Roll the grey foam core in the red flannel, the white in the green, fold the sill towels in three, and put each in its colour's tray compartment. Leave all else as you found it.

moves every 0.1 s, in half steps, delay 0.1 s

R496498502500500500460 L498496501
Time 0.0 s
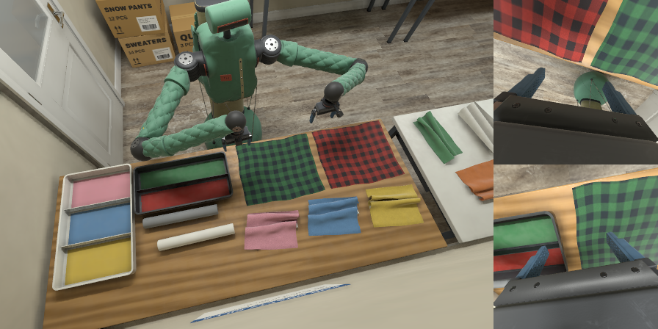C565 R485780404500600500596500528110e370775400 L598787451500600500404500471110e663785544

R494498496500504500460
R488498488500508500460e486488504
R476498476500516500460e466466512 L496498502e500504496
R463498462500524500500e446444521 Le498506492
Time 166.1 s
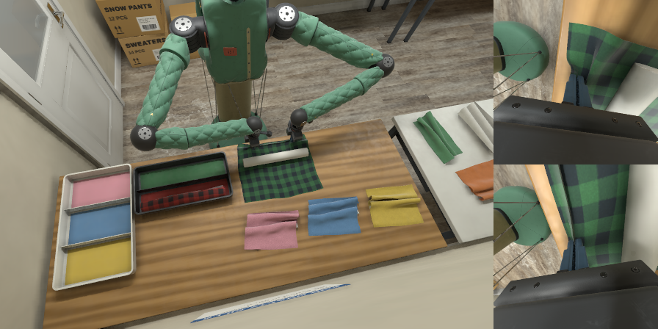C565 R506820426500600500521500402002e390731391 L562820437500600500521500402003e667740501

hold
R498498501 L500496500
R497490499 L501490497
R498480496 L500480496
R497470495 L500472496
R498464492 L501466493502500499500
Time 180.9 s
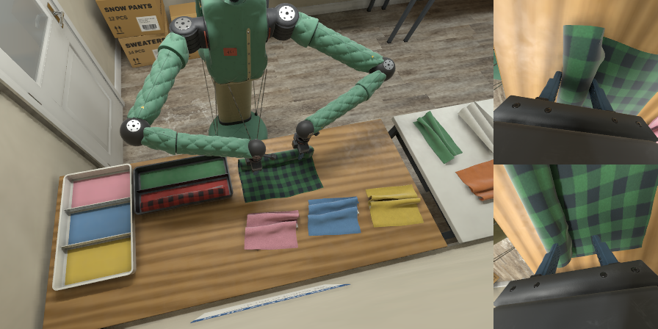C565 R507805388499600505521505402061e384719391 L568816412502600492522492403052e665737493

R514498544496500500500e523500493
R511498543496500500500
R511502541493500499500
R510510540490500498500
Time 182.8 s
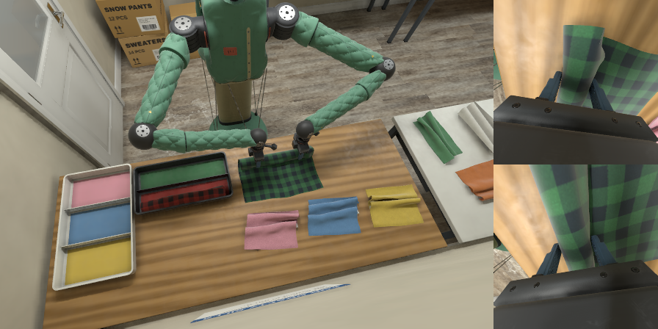C565 R511816402502600491520491402057e390726390 L568816412502600492522492403052e665737493

hold
R496496502500500500496
R498496501
R498496501500500500496
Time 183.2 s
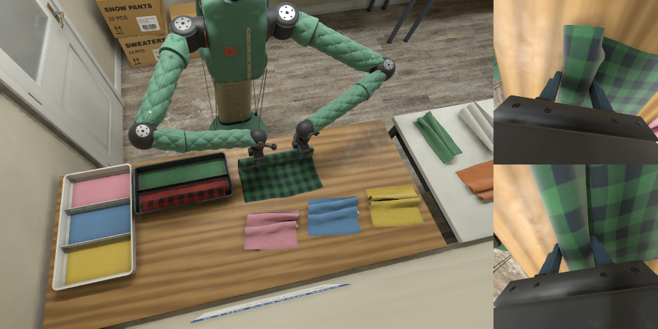C565 R511816402502600491520491403052e390726390 L568816412502600492522492403052e665737493

hold
R498498501500500500496
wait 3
R498496501503500501500 L498496501503500501500
R498496501507500501500 L498496501508500503500
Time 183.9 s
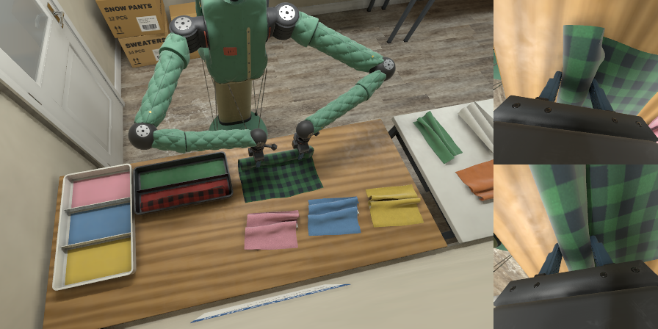C565 R511816402502600492521491403052e390726390 L568816412502600493522492403052e665737493

R497494499514500502500 L498496501514500502500
R499496498519500502500 L497496499519500502500
R498494496521500503500e510504498 L499494498522500505500
R500494496525500506505 L499494498525500506500
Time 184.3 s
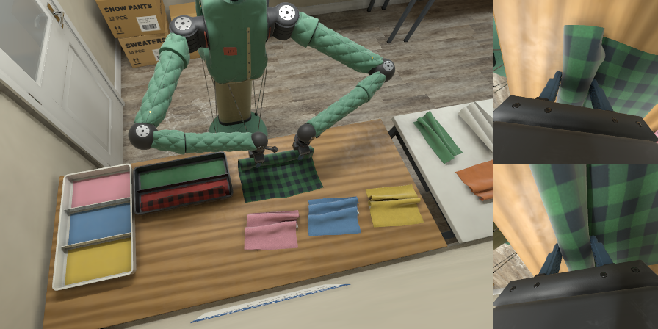C565 R511816401500600502521502402051e390726390 L568815412500600503522503402052e664737491

R500492496527500505500 L500496500527500505500
R499496498527502505500 L499496498527502505500
R497496499527502505500 L499496498527502505500
R499496498527500505500 L499496498527502505500
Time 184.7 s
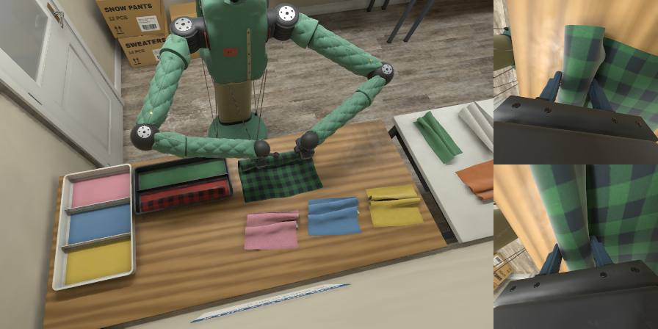C565 R511815400495597523520524405051e392728390 L568815411495597524521524405052e661738485

R499494498527500505500 L499494498527500505500
R499496498527500505500 L499494498527500505500e478506462
R499496498527500505500 L498494496527500505500
R498496496527500505500 L498494496527500505500
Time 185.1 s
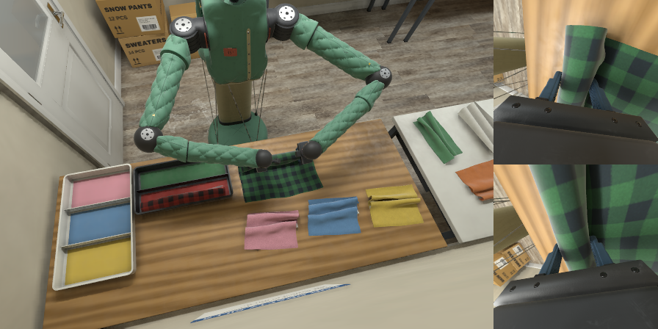C565 R512815400492592539519540410052e394731390 L568815410492591540520541411052e658739481

R498494496527500505500 L498494496527502505500
R499496498525500506500 L500494496525502506500
R499496498522500505505 L499496498524500504500
R499496498521500503500 L500496500522500505500
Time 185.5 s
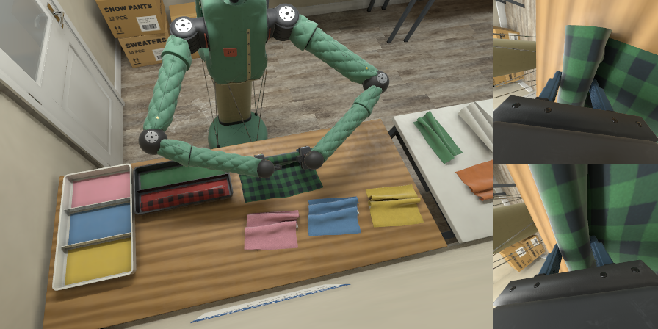C565 R512814399489582555517557419052e397735390 L569814409488582556518557420053e655741475

R497496499517500503500 L498496501517500503500
R497496499512500501500 L498496501512500503500
R497496499505500502500 L498498501
hold
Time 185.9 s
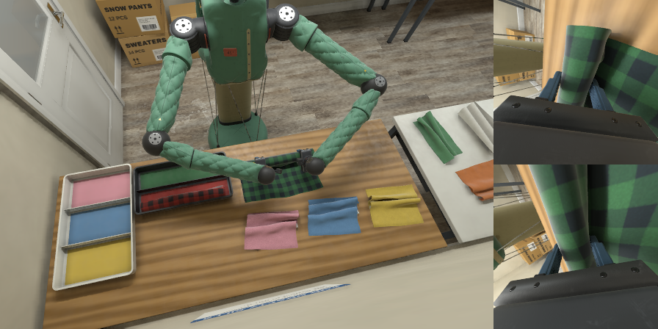C565 R512814398487576564516565426052e399738390 L569814409486575565517566427053e652742472

hold
R498498501500500500514
hold
hold
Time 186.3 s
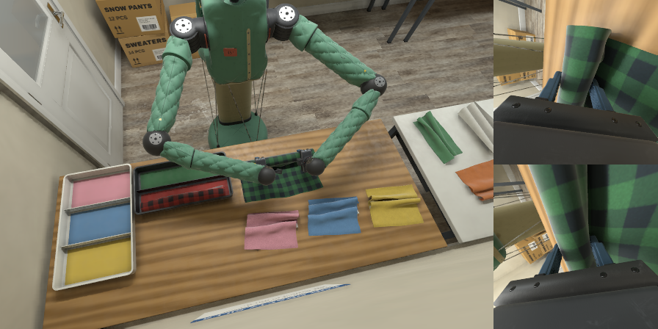C565 R512814398487575565516566426053e400739390 L569814409486575565517566427053e652743471

hold
R496506502497500499500
R496504502493502499500
R496504502488502499500e504492498
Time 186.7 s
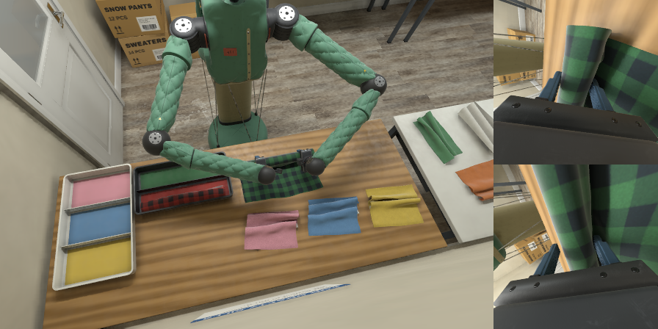C565 R512813398487577563516564425065e399738390 L569814408486575565517566427053e652743471

R498502501480500496500
R497500499472500493500
R497496499465500492500
R498492496461500492500
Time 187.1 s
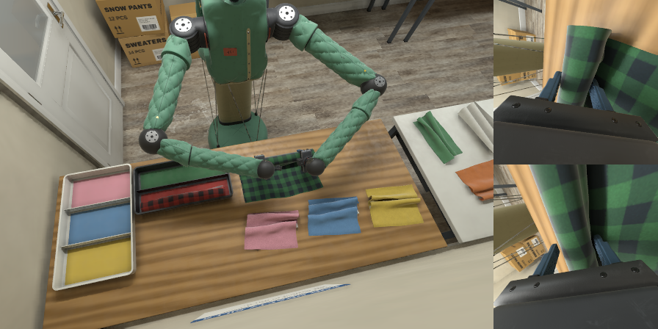C565 R512814397490587549518550415066e396733389 L569814408486575565517566427053e652742471

R500490500459500493500
R500492500461500492500
R499494498461500492500
R497498499461500492500
